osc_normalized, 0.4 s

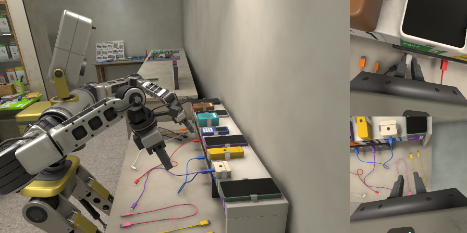R 435 -343 235, 36 7 -93, 20 -98 0, 27. L 540 232 64, 52 2 -85, 4 -100 0, 15. Base. Camera 472 -953 610, -1 93 -37, 100 -1 -6

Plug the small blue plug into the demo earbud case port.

[0.000, 0.000, 0.000, 0.000, 0.000, 0.000, 0.51, 0.026, 0.001, -0.001, 0.000, 0.000, 0.000, 1.00, 0.000, 0.000, 0.000]
